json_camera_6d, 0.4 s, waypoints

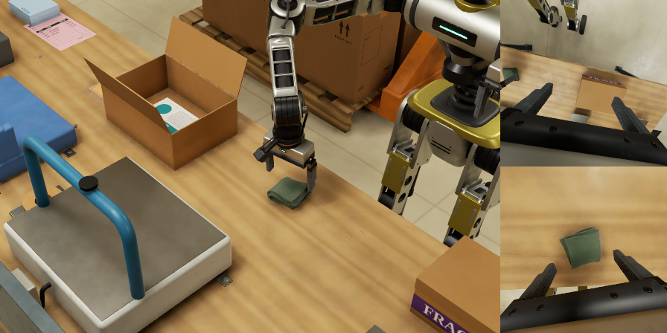R 96 20 1729, 7 68 73, -81 -39 44, 106. L 492 -81 1386, 0 75 66, 69 48 -54, 110. Camera 1234, 0 -75 -66
{"right": {"position": [0.096, 0.020, 1.729], "rotation": [-0.578, 0.628, -0.520, -0.812, -0.385, 0.438], "gripper": 0.106}, "left": {"position": [0.492, -0.081, 1.386], "rotation": [0.725, -0.457, 0.516, 0.689, 0.481, -0.542], "gripper": 0.110}}

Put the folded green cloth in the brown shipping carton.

{"right": {"position": [0.096, 0.062, 1.767], "rotation": [-0.518, 0.655, -0.550, -0.853, -0.345, 0.393], "gripper": 0.106}, "left": {"position": [0.492, -0.081, 1.386], "rotation": [0.725, -0.457, 0.516, 0.689, 0.481, -0.542], "gripper": 0.110}}
